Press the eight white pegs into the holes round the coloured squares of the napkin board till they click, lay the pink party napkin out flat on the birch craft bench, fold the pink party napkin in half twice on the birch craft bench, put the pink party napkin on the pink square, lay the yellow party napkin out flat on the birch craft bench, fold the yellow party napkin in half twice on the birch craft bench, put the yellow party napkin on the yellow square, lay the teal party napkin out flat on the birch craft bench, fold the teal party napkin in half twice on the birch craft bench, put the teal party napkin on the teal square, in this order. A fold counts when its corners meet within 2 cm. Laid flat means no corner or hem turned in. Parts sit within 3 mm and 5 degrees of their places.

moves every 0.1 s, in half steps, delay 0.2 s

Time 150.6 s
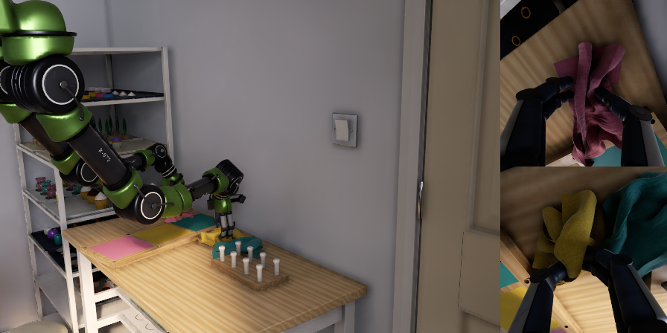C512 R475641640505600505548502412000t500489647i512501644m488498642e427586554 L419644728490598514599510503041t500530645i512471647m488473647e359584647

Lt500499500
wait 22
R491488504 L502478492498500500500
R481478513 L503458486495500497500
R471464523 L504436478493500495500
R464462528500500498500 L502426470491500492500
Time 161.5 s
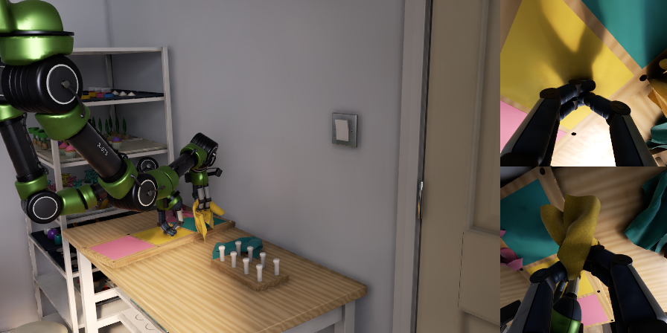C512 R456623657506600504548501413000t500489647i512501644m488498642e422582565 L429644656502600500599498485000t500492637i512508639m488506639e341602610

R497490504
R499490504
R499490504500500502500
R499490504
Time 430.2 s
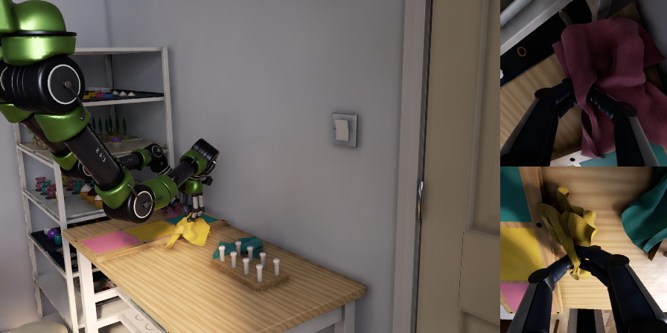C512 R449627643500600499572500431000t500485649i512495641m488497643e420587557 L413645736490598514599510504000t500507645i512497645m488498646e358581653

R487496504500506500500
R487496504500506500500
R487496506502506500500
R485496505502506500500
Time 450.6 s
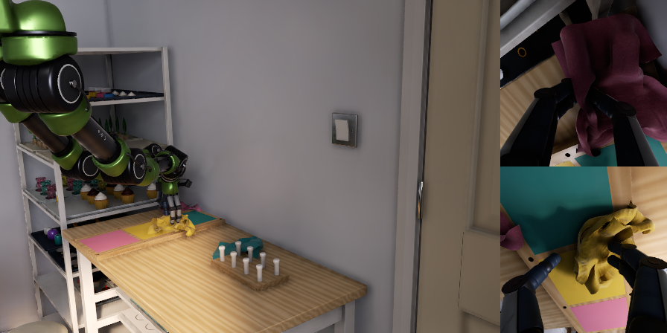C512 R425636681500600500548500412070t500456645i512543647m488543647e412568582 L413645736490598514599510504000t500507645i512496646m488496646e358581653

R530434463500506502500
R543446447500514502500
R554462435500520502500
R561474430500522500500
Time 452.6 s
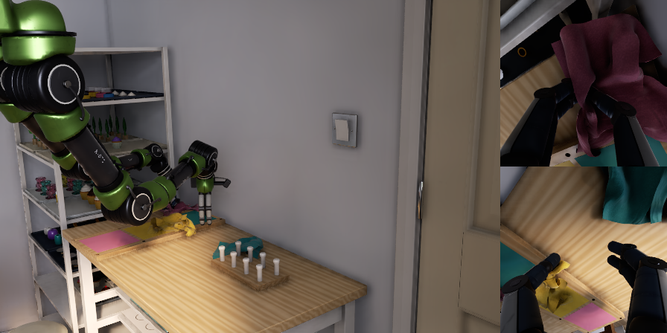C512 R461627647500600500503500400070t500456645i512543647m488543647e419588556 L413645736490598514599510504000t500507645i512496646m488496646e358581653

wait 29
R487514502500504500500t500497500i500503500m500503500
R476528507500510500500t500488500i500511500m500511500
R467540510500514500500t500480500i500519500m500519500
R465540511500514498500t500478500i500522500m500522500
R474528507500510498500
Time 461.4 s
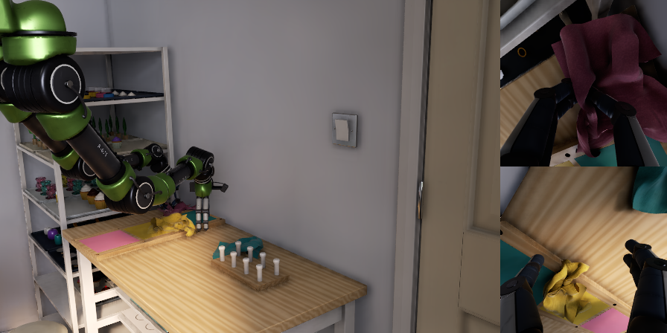C512 R458634659500600500497500400120t500431645i512568647m488568647e419583564 L413645736490598514599510504000t500507645i512496646m488496646e358581653

hold
hold
hold
hold
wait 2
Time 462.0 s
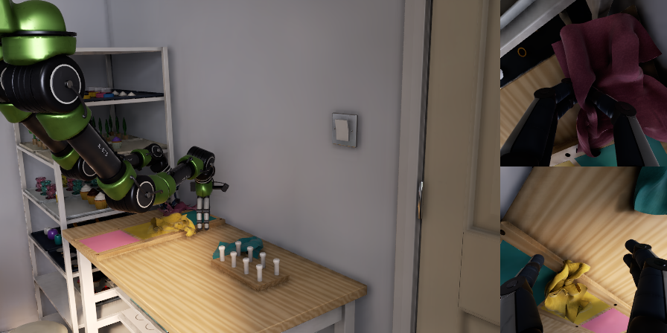C512 R459633660500600500497500400120t500431645i512568647m488568647e419583564 L413645736490598514599510504000t500507645i512496646m488496646e358581653

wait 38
R496498497500490498500t500505500i500496500m500497500
R495496497500480498500t500513500i500488500m500489500
R493494496501470496500m500489500
R491494496501462496500t500512500i500489500m500489500
R489492496501458496500t500512500i500489500m500489500
R489492496501454496500t500512500i500489500m500489500
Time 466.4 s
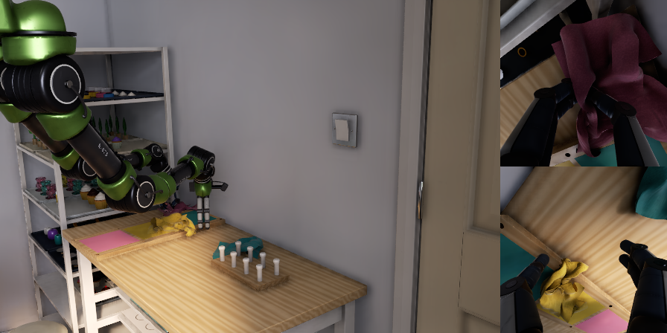C512 R458633659501600500506500400101t500441645i512559647m488559647e420583564 L413645736490598514599510504000t500507645i512496646m488496646e358581653

R489492494501454496500t500512500i500489500m500489500
R489492494501454496500t500512500i500489500m500489500
R489492494501454494500t500505500i500489500m500489500
R489492494501454494500t500505500i500495500m500495500
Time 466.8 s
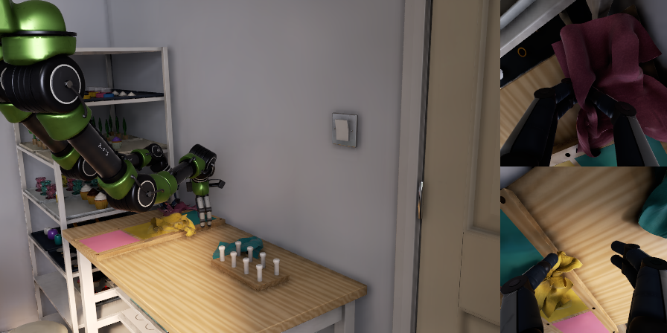C512 R456632659504600501531500405076t500454645i512547647m488547647e420582565 L413645736490598514599510504000t500507645i512496646m488496646e358581653

R491494494499454496500t500503500i500495500m500495500
R491494494499454496500t500505499m500498499
R491496494501454496500t500513498i500490499m500490499
R491496494501454496500t500503500i500497500m500497500
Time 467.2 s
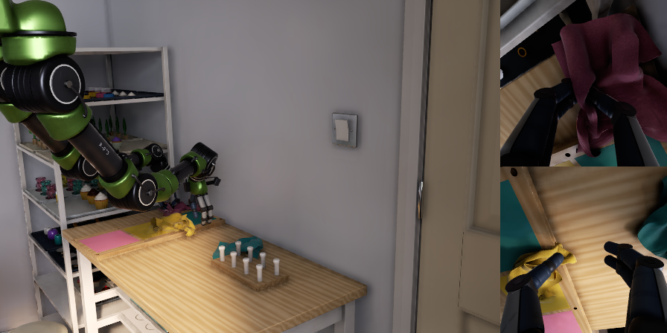C512 R455631659507600503556499417060t500462646i512538647m488539647e421581565 L413645736490598514599510504000t500507645i512496646m488496646e358581653

R489496496501454496500t500498501i500501500m500500501
R489496496501456496500m500503500
R489498496499456496500m500502500
R489498496499454496500t500498500i500501500
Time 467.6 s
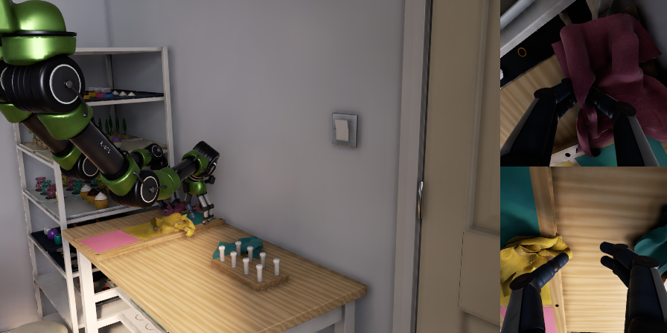C512 R453631658508600505576497435049t500468645i512533647m488533647e422580567 L413645736490598514599510504000t500507645i512496646m488496646e358581653

R489500496499454494500
R488502498499454496500
R488504500497454495500
R487504502497454495500
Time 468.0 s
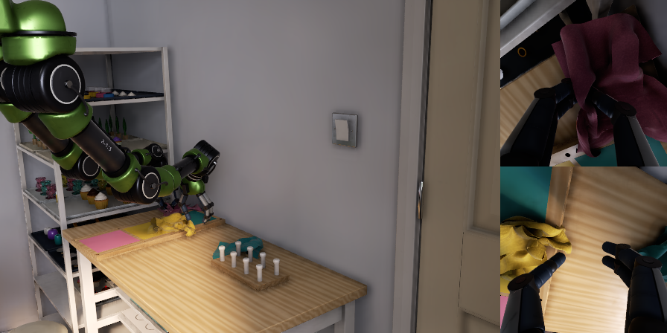C512 R452631658510599507590494457055t500464646i512535647m488535647e422578569 L413645736490598514599510504000t500507645i512496646m488496646e358581653

R489506502497454495500
R489508502495454495500
R489508504495456495500
R489510504495456495500
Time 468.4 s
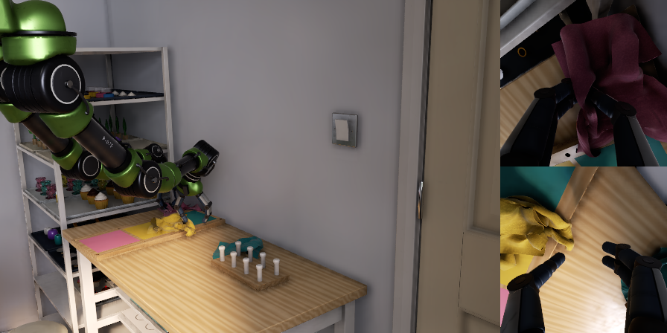C512 R450632659511599508598491482055t500463646i512535647m488535647e423574573 L413645736490598514599510504000t500507645i512496646m488496646e358581653

R489512504497454495500
R489512504497454495500
R487512504495454495500
R489510504495456495500
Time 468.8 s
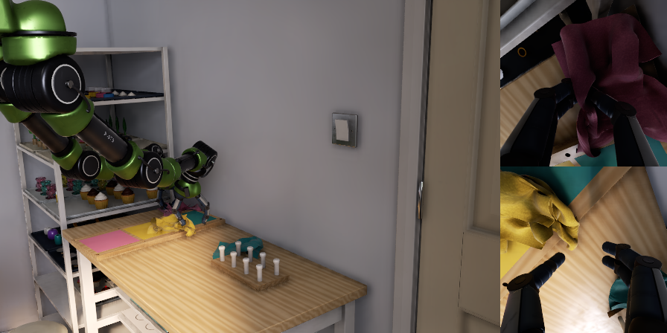C512 R448634660511599508599488509055t500463646i512535647m488535647e423569578 L413645736490598514599510504000t500507645i512496646m488496646e358581653

R489510502497462495500
R491506502499470496500
R494502499498482498500
R496500497
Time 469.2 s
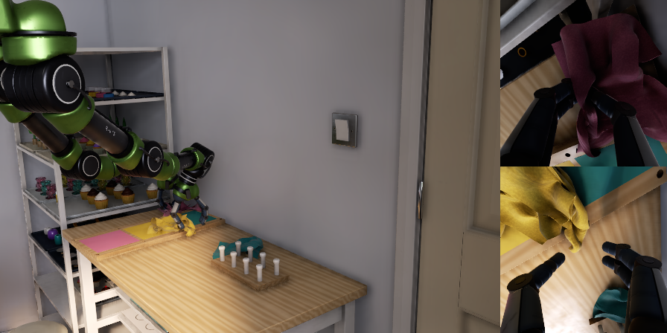C512 R447636661512599509593486534055t500463646i512535647m488535647e423563583 L413645736490598514599510504000t500507645i512496646m488496646e358581653

hold
hold
hold
hold
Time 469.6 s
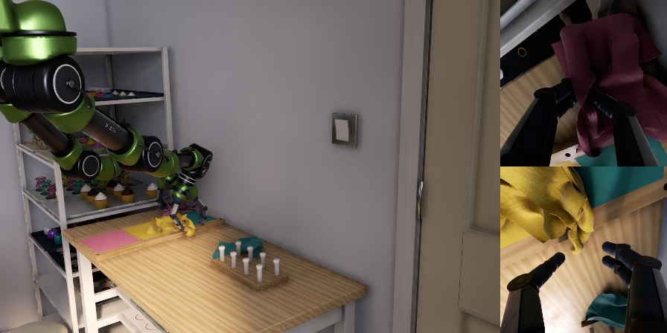C512 R446637661512599509590485541055t500463646i512535647m488535647e423560585 L413645736490598514599510504000t500507645i512496646m488496646e358581653

hold
R499496494
hold
hold
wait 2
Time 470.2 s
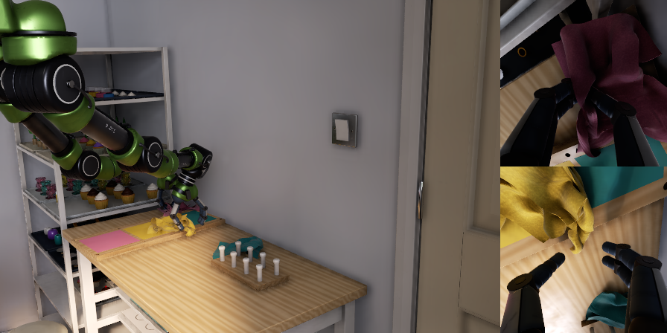C512 R446637661512599509590485541055t500463646i512535647m488535647e423561585 L413645736490598514599510504000t500507645i512496646m488496646e358581653

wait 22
R497500495502500498500
R497506495
R497510495503500496500
R497512495
R497512495503502496500
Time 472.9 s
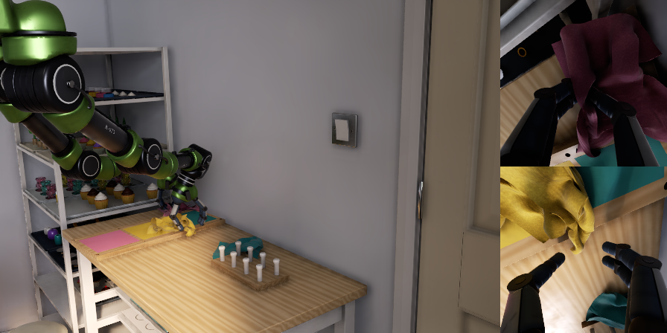C512 R446638661513599510590484541055t500463646i512535647m488535647e422562584 L413645736490598514599510504000t500507645i512496646m488496646e358581653

R496512497503502496500
R496512497503502496500
R495512497503500496500
R495512495503500496500
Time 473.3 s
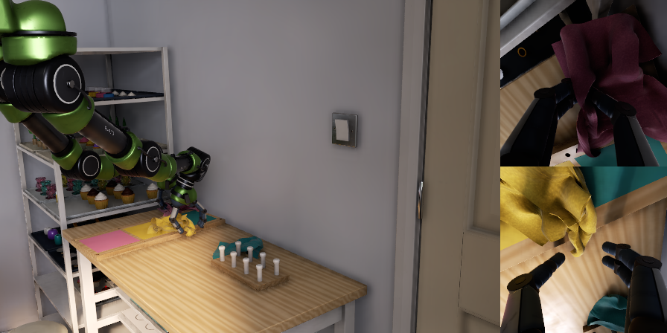C512 R445640661515598511590482540055t500463646i512535647m488535647e421563583 L413645736490598514599510504000t500507645i512496646m488496646e358581653

R495512495505500497500
R497512495505502497500
R496510497
hold
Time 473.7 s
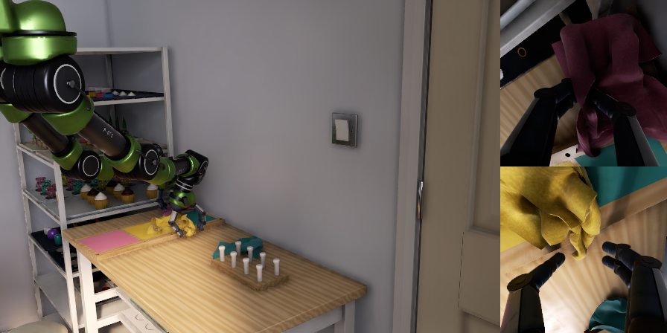C512 R445643661517598513589479540055t500463646i512535647m488535647e420565582 L413645736490598514599510504000t500507645i512496646m488496646e358581653

R496502497500500498500
hold
R499498496
hold
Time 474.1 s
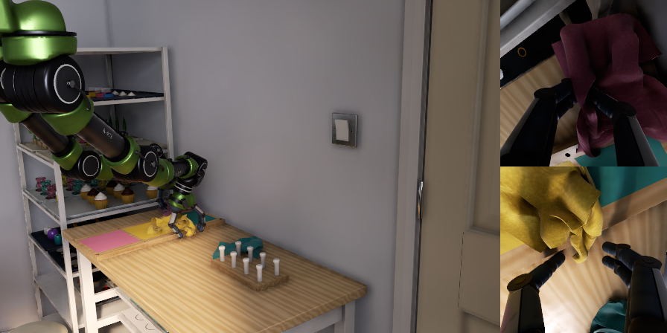C512 R445644661518597513589478539055t500463646i512535647m488535647e420566581 L413645736490598514599510504000t500507645i512496646m488496646e358581653

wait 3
Rt500502500i500498500m500498500
Rt500505500i500495500m500495500
hold
Rt500505500i500495500m500495500
Rt500505500i500495500m500495500
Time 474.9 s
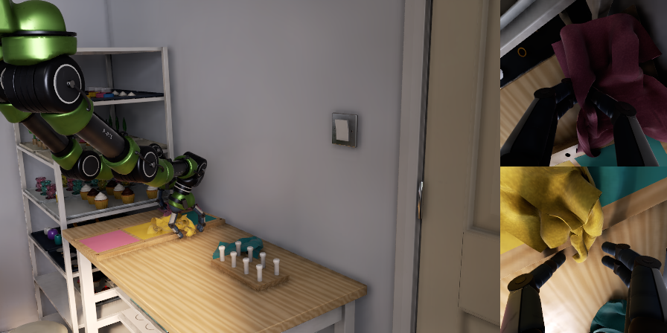C512 R445644661518597513589478539052t500465646i512534647m488534647e420567581 L413645736490598514599510504000t500507645i512496646m488496646e358581653

Rt500505500i500495500m500495500
Rt500505500i500495500m500495500
Rt500505500i500495500m500495500
Rt500505500i500495500m500495500
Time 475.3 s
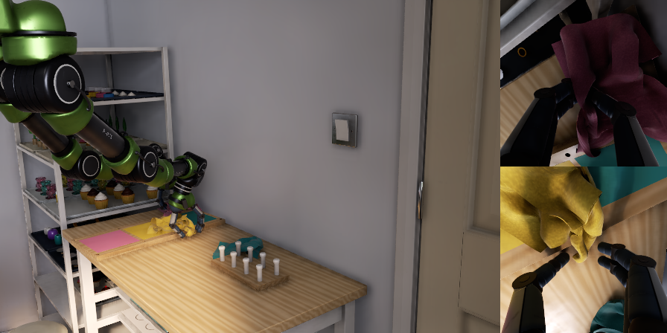C512 R445644661518597513589478539040t500471646i512528647m488528647e420567581 L413645736490598514599510504000t500507645i512496646m488496646e358581653

Rt500505500i500495500m500495500
Rt500505500i500495500m500495500
Rt500505500i500495500m500495500
Rt500505500i500495500m500495500
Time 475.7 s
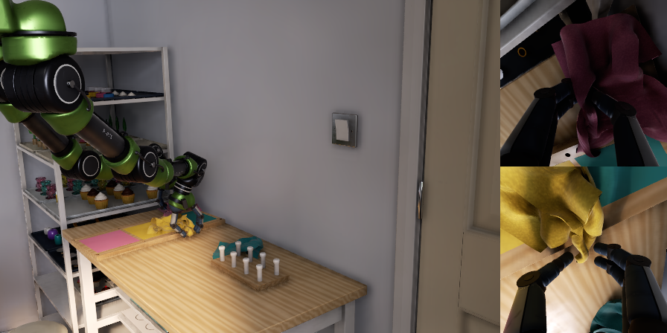C512 R445644661518597513589478539029t500477646i512522647m488522647e420567581 L413645736490598514599510504000t500507645i512496646m488496646e358581653

Rt500505500i500495500m500495500
Rt500505500i500495500m500495500
Rt500505500i500495500m500495500
Rt500505500i500494500m500495500
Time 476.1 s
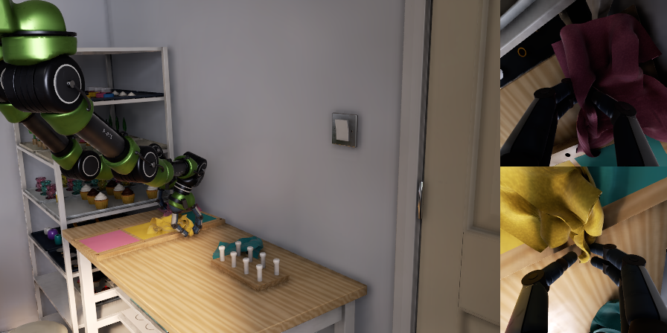C512 R445644661518597513589478539017t500483646i512517647m488517647e420567581 L413645736490598514599510504000t500507645i512496646m488496646e358581653

Rt500505500i500494500m500495500
R498500498t500505500i500494500m500495500
R498502498t500505500i500494500m500494500
Rt500505500i500494500m500494500
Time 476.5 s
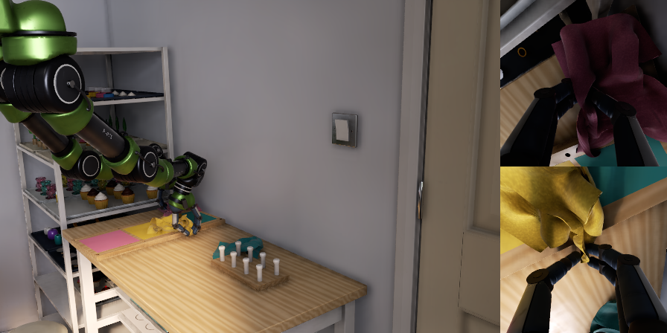C512 R445644661518597513589478539006t500488646i512511647m488511647e420567581 L413645736490598514599510504000t500507645i512496646m488496646e358581653

R499500496t500506500i500494500m500494500
Rt500506499i500493499m500494499
R499500496t500505498i500495498m500496498
Rt500518490i500484492m500485493
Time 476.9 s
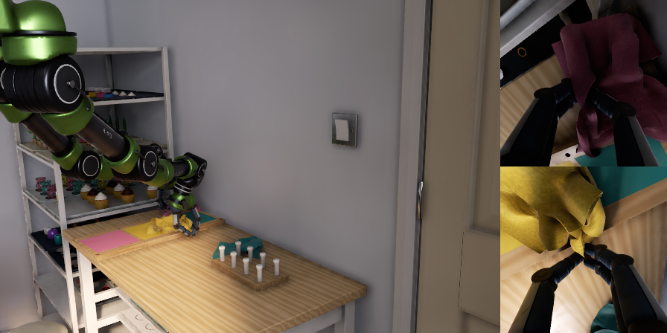C512 R445644661518597513589478539000t500492646i512507648m488506648e420566582 L413645736490598514599510504000t500507645i512496646m488496646e358581653

Rt500530481i500475486m500476487
R499500496t500535475i500470482m500471483
Ri500471483
Rt500533477m500473484
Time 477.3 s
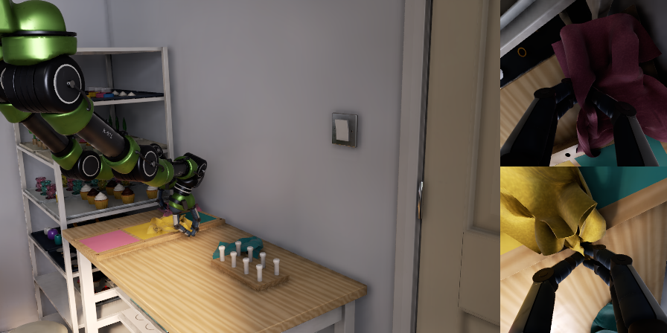C512 R445645661518597513589478539000t500494646i512505647m488505647e420566582 L413645736490598514599510504000t500507645i512496646m488496646e358581653

Rm500474484
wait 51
R504498493
R507498487
R509498485502502500500
R509498485
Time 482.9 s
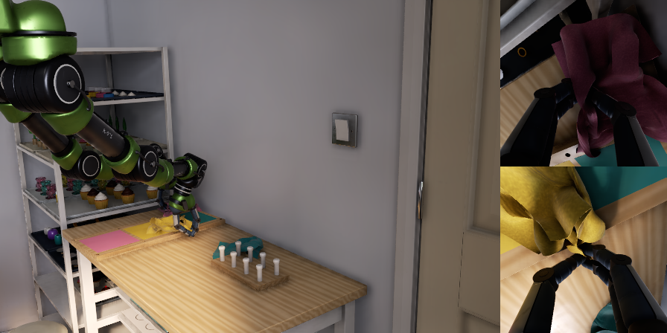C512 R445645661518597513589478539000t500495645i512504647m488503647e420566581 L413645736490598514599510504000t500507645i512496646m488496646e358581653

R511498486
R511498486500502500500
R509498485500504500500
R509498485
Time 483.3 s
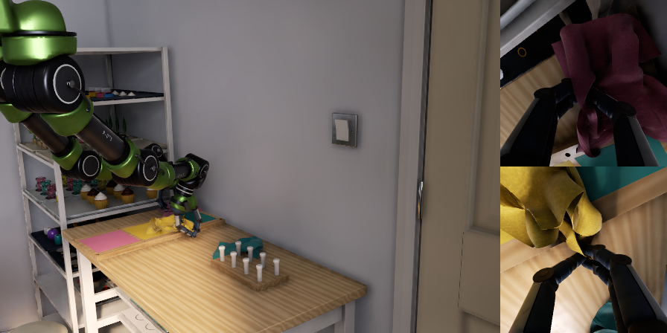C512 R447645659518597514590478538000t500495645i512504647m488503647e420569579 L413645736490598514599510504000t500507645i512496646m488496646e358581653

R509498485
R509498485500502502500
R509498485
R509498484500502500500
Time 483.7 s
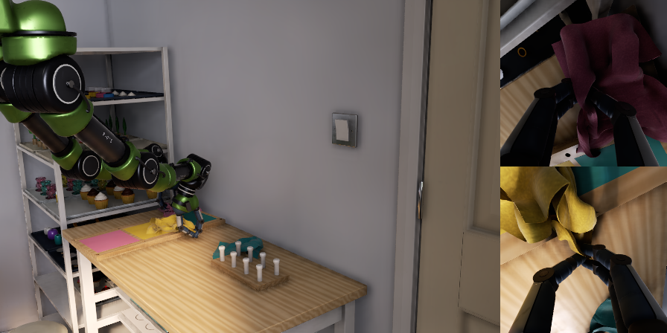C512 R448645658518597514590478537000t500496645i512504647m488503647e421570578 L413645736490598514599510504000t500507645i512496646m488496646e358581653

R510498482500502500500
R512500482500504500500
R512500482
R511500484
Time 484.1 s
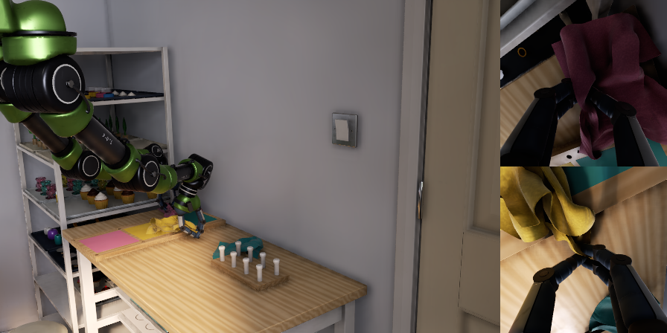C512 R450645656518597514591478536000t500496645i512504647m488503647e421572576 L413645736490598514599510504000t500507645i512496646m488496646e358581653

R509500484500502500500
R509500484 Lt500482491i500513494m500514493
R510500482500504500500 Lt500479489i500515493m500516492
R512500482t500531478 Lt500476486i500518491m500519490
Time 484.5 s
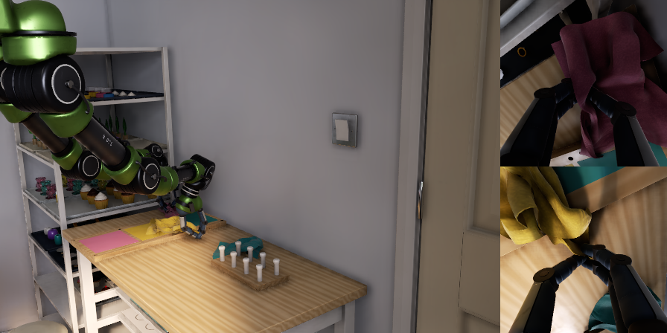C512 R451645654518597514591478534000t500496645i512504647m488502646e422573574 L413645736490598514599510504000t500507645i512496646m488496646e358581653

R512500480 Lt500473483i500520489m500521488
R514502480 Lt500470481i500522488m500523487
R499498496500500500500 L498498498t500468478i500524486m500525485
R496500499
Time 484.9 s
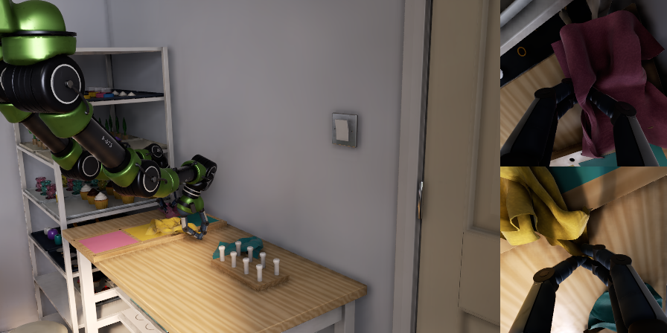C512 R453645653518597515592478533000t500496645i512504647m488501646e422575573 L413645736490598514599510504000t500507645i512497646m488496646e358581653

R496500499498502500500
hold
L498498500
Rm500479486
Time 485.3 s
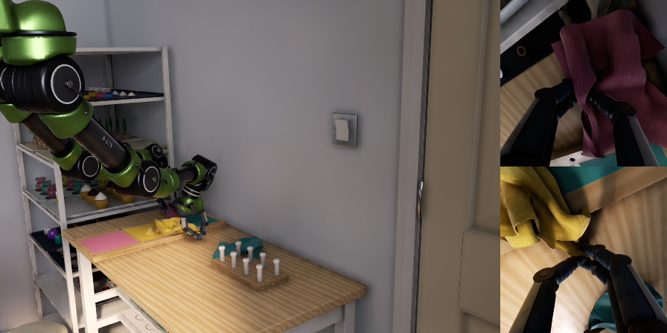C512 R453645653518597514592479533000t500496645i512504647m488499645e422575573 L414645735490598514599510504000t500506645i512497646m488497646e358581652

hold
hold
hold
hold
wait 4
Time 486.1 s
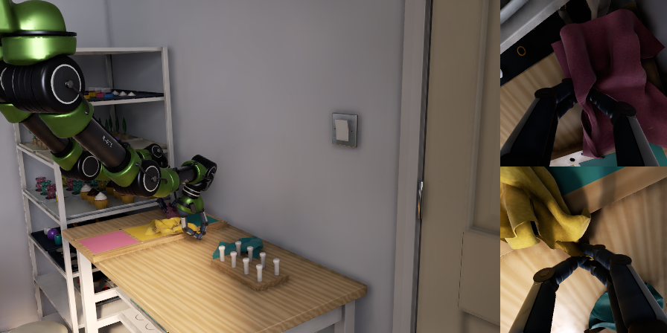C512 R453645653518597514592479533000t500496645i512504647m488499645e422574573 L413645735490598514599510504000t500506645i512497646m488497646e358581652

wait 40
R501500494
R502500492
hold
R502498490
R504498491
R504498489
hold
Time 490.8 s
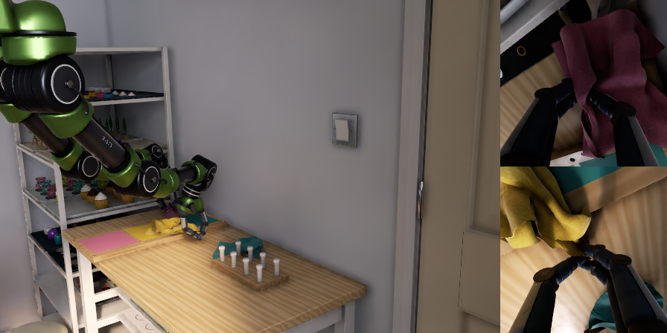C512 R453645653518597514592479533000t500497644i512504647m488498645e422575573 L413645735490598514599510504000t500506645i512497646m488497646e358581652

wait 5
R504502491
R504502489
R505502487
hold
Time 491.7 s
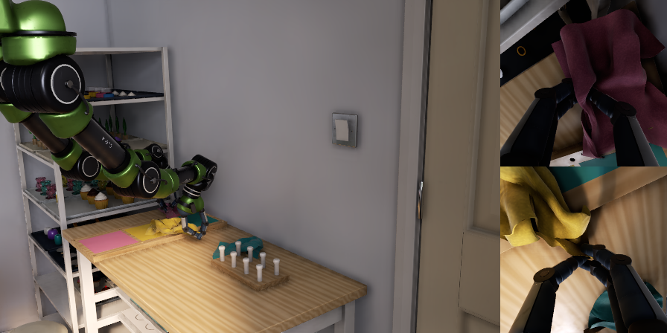C512 R453645652517597514592479533000t500497644i512504647m488498645e422575572 L413645735490598514599510504000t500506645i512497646m488497646e358581652

R505502485
R505500485
hold
L498496502
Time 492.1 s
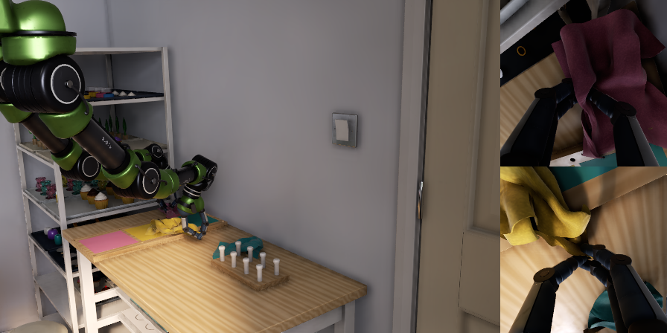C512 R453645652517597515592479533000t500497644i512504647m488498645e422576572 L413645735490598514599510504000t500506645i512497646m488497646e358581652

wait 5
R504502489
R505502487
R505502485
R507502483
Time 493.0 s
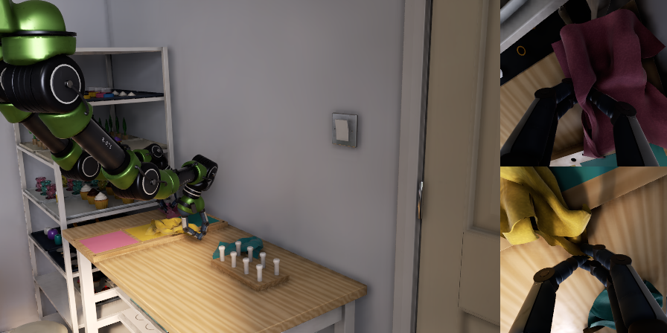C512 R453644651517597515592479533000t500497644i512504647m488498645e422576571 L414645735490599514599510504000t500506645i512497646m488497646e358581652

R507502483
R507502483
hold
hold
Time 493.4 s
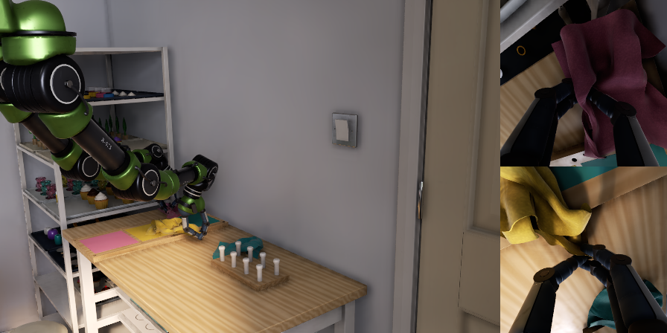C512 R454644651517597515592478533000t500497644i512504647m488498645e422577571 L414645735490599514599510504000t500506645i512497646m488497646e358581652

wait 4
R503504484
R505504483
hold
R506502481
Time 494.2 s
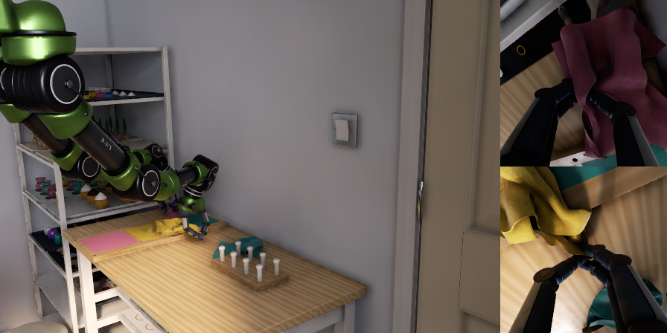C512 R454644651517597515592478533000t500497644i512504647m488498645e422577570 L414645735490599514599510504000t500506645i512497646m488497646e358581652

R506502481
R508504481
hold
R505504483
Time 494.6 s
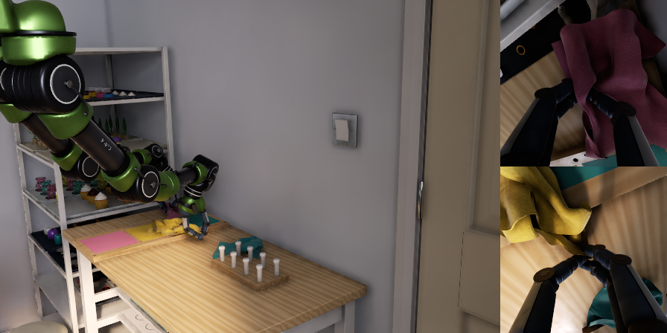C512 R454644650517597516592478533000t500497644i512504647m488498645e422578570 L414645735490599514599510503000t500507645i512497646m488497646e358581652

R505504483
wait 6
R505504483
R506504481
hold
R508506481
